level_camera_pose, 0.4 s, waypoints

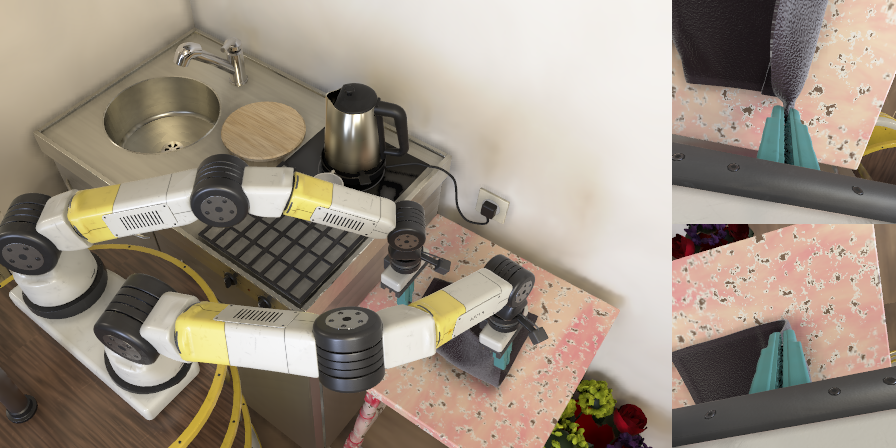R 325 1239 653, 13 99 -8, -61 2 -79, 3. L 135 1239 802, 6 100 1, -63 4 -78, 4. Camera 2089, -1 77 64, 100 1 0
R581810413513599492439502421003 L534810451506600501437504422004

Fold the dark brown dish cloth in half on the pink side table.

R570823398511599492439501421000 L523823436502600500439501421000
